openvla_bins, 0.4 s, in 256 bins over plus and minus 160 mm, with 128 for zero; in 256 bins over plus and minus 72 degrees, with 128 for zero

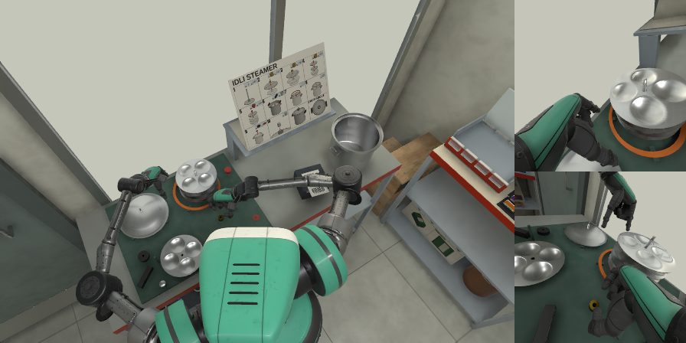R -150 167 1312, -16 75 64, -87 -41 27, 22, tips 16 20 106, 17 71 108, 6 44 74, -10 40 66, -22 39 59. L -363 51 1306, 26 49 83, 9 85 -53, 59, tips 15 5 125, 15 -93 127, 6 -43 72, -10 -41 64, -22 -39 58. Base. Camera 1252, 0 -54 -84

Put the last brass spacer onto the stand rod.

128 137 140 127 128 127 55 128 130 129 128 128 128 129 128 128 128 128 128 128 128 128 128 128 128 128 128 128 156 128 128 128 128 128 128 128 128 128 128 128 128 128 128 128 128 128 128
